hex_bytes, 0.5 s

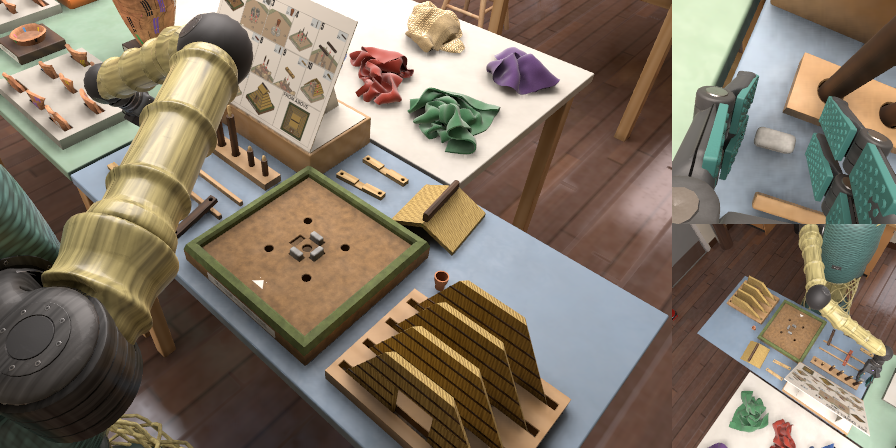R -412 873 1202, 39 79 47, 78 0 -63, 48. Base. Camera 877, 0 72 70, 100 0 0

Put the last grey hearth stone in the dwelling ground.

7FB7FF7FD800800800CF8800800800
